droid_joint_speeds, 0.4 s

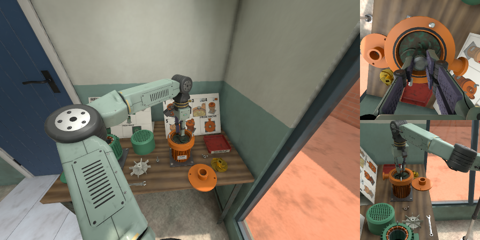R joints -38 115 86 94 65 92 -161, 726 -111 202, 0 0 -100, 97 24 0, 22. Torso joints 611. Base. Camera 243 -16 599, 82 -15 -56, -18 -98 0

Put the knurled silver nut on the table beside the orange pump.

[0.01, 0.04, -0.04, -0.05, -0.04, 0.05, 0.02, 1.00, 0.000, 0.000, 0.000, 0.000]
